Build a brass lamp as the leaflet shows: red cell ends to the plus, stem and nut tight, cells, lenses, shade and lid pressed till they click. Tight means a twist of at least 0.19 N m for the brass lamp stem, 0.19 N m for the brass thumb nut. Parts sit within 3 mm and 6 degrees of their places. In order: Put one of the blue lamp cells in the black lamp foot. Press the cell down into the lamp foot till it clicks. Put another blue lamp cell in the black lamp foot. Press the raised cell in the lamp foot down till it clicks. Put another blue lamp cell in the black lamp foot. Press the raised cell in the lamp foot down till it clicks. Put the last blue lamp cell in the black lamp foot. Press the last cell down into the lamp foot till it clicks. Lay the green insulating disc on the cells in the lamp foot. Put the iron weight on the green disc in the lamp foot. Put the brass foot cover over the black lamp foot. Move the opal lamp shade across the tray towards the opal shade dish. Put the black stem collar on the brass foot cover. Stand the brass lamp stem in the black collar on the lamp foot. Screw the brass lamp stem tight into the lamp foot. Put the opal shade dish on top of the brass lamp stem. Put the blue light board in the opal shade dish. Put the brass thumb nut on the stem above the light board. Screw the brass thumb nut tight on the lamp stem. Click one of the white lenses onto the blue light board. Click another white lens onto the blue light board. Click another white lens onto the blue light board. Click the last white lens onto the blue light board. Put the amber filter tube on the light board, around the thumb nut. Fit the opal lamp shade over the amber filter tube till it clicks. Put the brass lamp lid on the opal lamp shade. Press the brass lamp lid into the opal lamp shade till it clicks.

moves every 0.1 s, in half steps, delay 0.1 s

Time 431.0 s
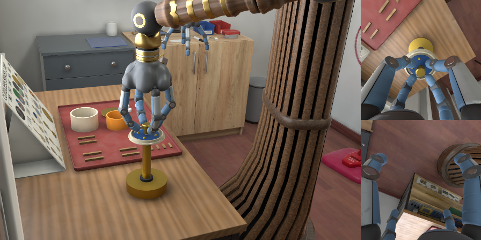C525 R515630755500600500509500400196t500390679i609500679m500609679r391500679e586502804 L485618498500600500587500550039t500529679i529501679m500471679r470500679e578516464

L502500500500406502500
L504498502500408502500e500506500
L504498502502408500500
L502498500500406500500e496504500
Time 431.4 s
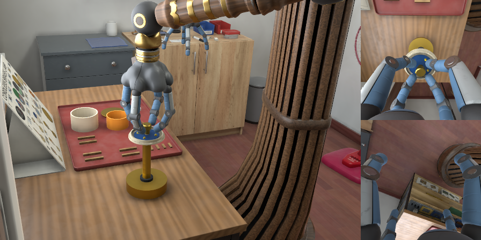C525 R515630755500600500509500400196t500390679i609500679m500609679r391500679e586502804 L485618498500600500532500595039t500529679i529501679m500471679r470500679e578517464

L502500500500406500500
L500500500500406502500e500504500
L502500500500406502500
L502498502500408500500i500499500m500501500r501500500e498504500
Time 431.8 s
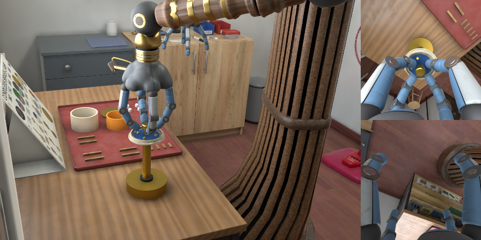C525 R515630755500600500509500400196t500390679i609500679m500609679r391500679e586502804 L485618498500600500460500592039t500529679i529501679m500471679r470500679e579518463

L502498502500432500500t500494500i494499500m500506500r507500500
L502498500500470500500t500488500i488500500m500512500r512500500
Lt500490500i491500500m500509500r509500500
Lt500496498i494500497m500507497r507500497
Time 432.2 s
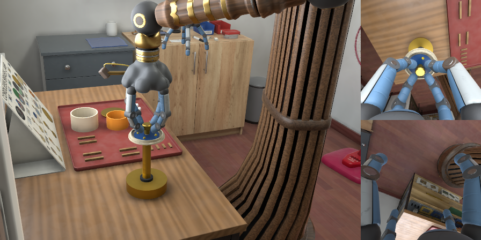C525 R515630755500600500509500400196t500390679i609500679m500609679r391500679e586502804 L485618498500600500422500562028t500523679i524500679m500476679r476500680e579519463

Lt500495496i490500494m500510494r510500494
Lt500493495i487500492m500513492r512500493
Lt500494497i490500495m500509495r508500496
Lt500495497
